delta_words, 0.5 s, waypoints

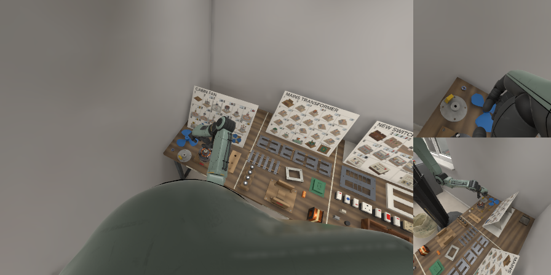R -40 840 493, -6 100 -7, -83 -1 55, 18, tips 22 30 128, 23 82 130, 8 52 89, -13 48 80. Base. Head -17 57. Camera 1001, 0 84 54, 100 0 0

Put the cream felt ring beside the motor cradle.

R right 35 down 5 near 2 ccw 5 close 7t500502500i500498501m499500501r500501500 B500500500
